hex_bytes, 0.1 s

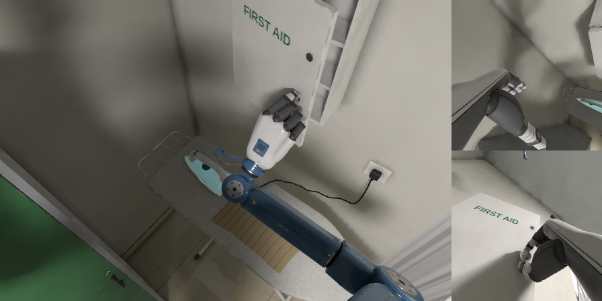R 157 632 597, 65 -2 76, 8 -99 -9, 11, tips 21 44 175, 23 89 177, 10 64 89, -15 61 80, -31 59 72. L -245 281 687, -19 97 -16, 30 -10 -95, 136, tips 21 15 175, 30 -148 177, 6 -149 178, -18 -150 173, -40 -147 146. Camera 2165, -3 82 57, 100 4 0

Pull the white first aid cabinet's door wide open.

87E7FC6F67DB79E7EAFFF8008008008008008008008008008008008008008008008087FB800800800800000800800800800800800800800800800800800800800800
